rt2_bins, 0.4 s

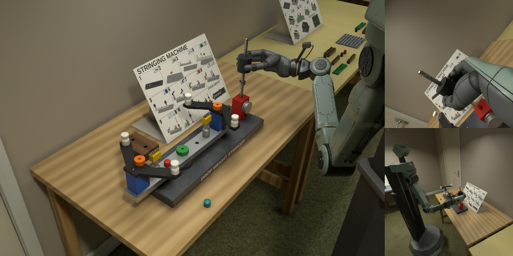R 595 159 274, -13 99 -3, 99 13 -8, 40, tips 14 27 148, 27 85 150, 5 87 150, -16 74 145. Base. Camera -584 579 895, 79 -15 -59, -19 -98 1

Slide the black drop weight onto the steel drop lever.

0 128 128 121 128 128 128 199 128 128 128 128 128 128 128 128 128 128 128 128 128 128 128
